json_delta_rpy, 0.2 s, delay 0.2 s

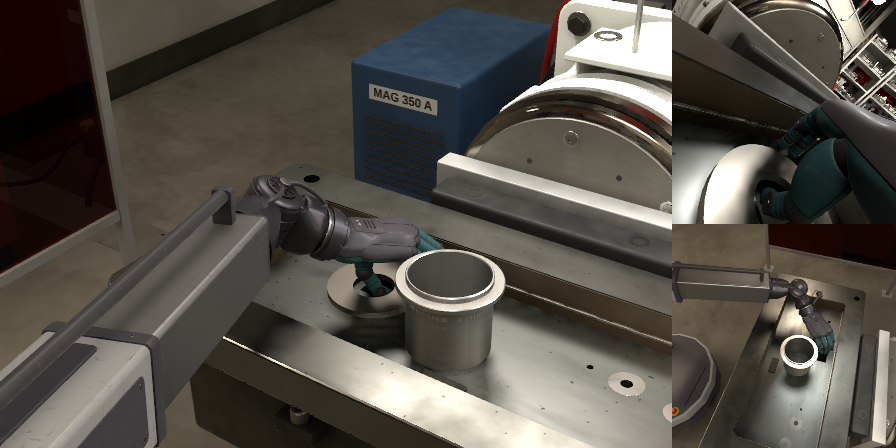R 882 170 2, 30 -24 -93, 71 -59 38, 46, tips 14 18 122, 21 79 123, 4 79 123, -12 80 119, -27 81 106. Camera 14 -394 704, 68 53 -51, 60 -80 -4

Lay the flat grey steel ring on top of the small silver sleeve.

{"arm": {"position": {"x": 0.0, "y": 0.1, "z": 0.0}, "grip": 0.44, "thumb": {"thumb_x": -0.2, "thumb_y": 4.2, "thumb_z": 0.0}, "index": {"index_x": 0.0, "index_y": -4.3, "index_z": 0.0}, "middle": {"middle_x": 0.0, "middle_y": -4.4, "middle_z": 0.0}, "ring": {"ring_x": 0.0, "ring_y": -4.2, "ring_z": 0.1}}}
